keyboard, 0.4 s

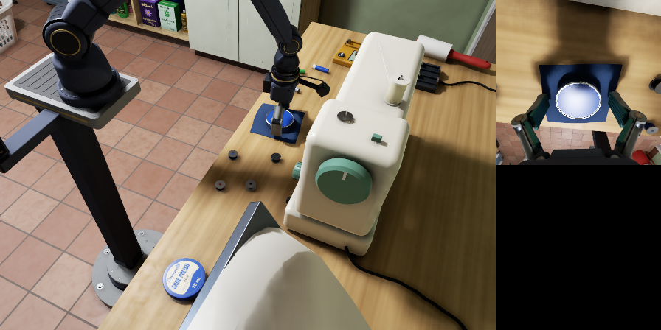R 92 664 737, 0 100 0, -26 0 -97, 96. Camera 1525, 1 75 66, 100 -1 0

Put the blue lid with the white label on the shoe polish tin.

> a10 r39 s22
